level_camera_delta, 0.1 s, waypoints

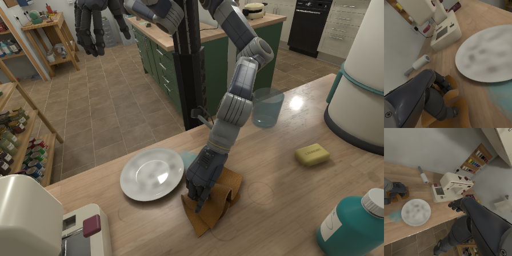R -208 121 495, 0 100 0, -33 0 -94, 96, tips 15 -12 123, 21 106 124, 4 106 125, -13 107 122, -28 104 102. L -23 466 286, -2 100 -2, 71 3 71, 38, tips 14 -9 124, 21 -61 126, 4 -63 126, -13 -50 122, -28 -104 102. Camera 487, -7 65 76, 99 10 0

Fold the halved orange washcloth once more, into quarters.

R500500499 L501506502501499500462t503463492i499519492m500510495r500495500l500501501
